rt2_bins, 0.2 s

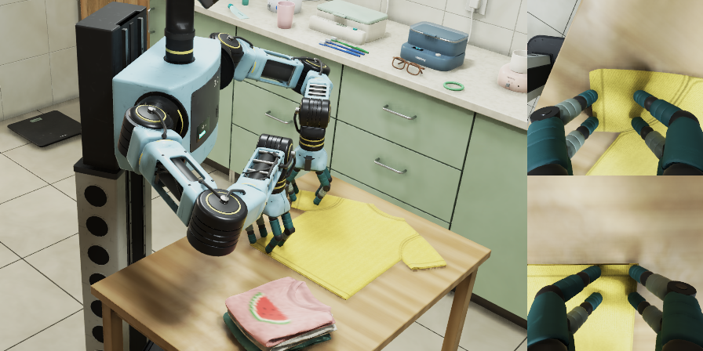R 304 -108 819, 0 -1 -100, -89 45 0, 31, tips 19 -23 131, 19 24 131, -19 24 131, -19 -24 131. L 345 113 821, 0 0 -100, 100 10 0, 40, tips 19 29 131, 19 -28 131, -19 -28 131, -19 28 131. Base. Camera 604 -1472 1766, -20 85 -49, 96 26 7

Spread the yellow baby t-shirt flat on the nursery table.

0 128 128 127 128 128 128 183 128 128 128 128 128 128 128 128 128 128 128 128 128 128 126 128 128 128 163 128 128 128 128 128 128 128 128 128 128 128 128 128 128 128
